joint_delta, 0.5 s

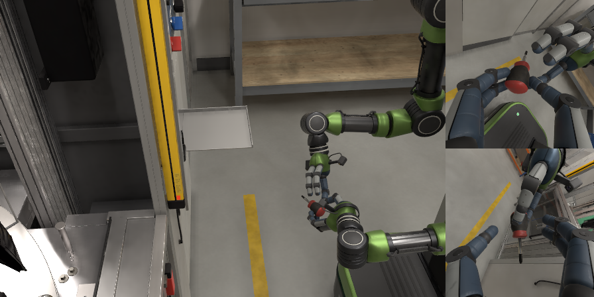R joints 0 -13 109 36 -103 -58, 386 -31 685, 19 92 -33, 46 21 86, 70, tips 0 -44 146, 12 43 146, -12 43 146. L joints 0 -14 99 84 -99 41, 391 5 673, 31 -78 -54, -63 -60 50, 27, tips 0 21 144, 12 -23 146, -12 -22 146. Torso joints 458. Camera 684 908 1645, -1 -78 -63, -100 4 -3

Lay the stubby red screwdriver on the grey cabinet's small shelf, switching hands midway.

R456511465518543529486t500508500i500493500m500493500 L500500500500500500485t500477491i500522492m500520493
